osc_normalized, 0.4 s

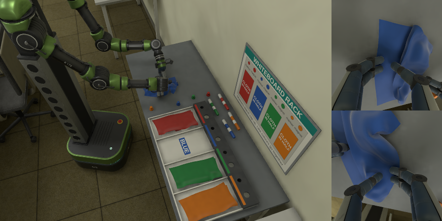R 554 47 14, -11 22 -97, 43 -87 -25, 15, tips 0 -18 146, 12 15 146, -12 15 146. L 567 173 14, 11 -22 -97, 43 -87 24, 14, tips 0 17 145, 12 -14 146, -12 -14 146. Base. Camera 846 -1030 1227, -14 60 -78, 99 16 -6

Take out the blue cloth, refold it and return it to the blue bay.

[0.039, -0.083, -0.001, 0.000, 0.000, 0.000, 0.67, 0.000, 0.000, 0.000, 0.000, 0.006, 0.003, 0.000, 0.007, 0.001, -0.047, 0.103, 0.004, 0.000, 0.000, 0.000, 0.67, 0.000, 0.000, 0.000, 0.000, -0.013, 0.004, 0.000, -0.018, 0.006, 0.000, 0.000, 0.000]
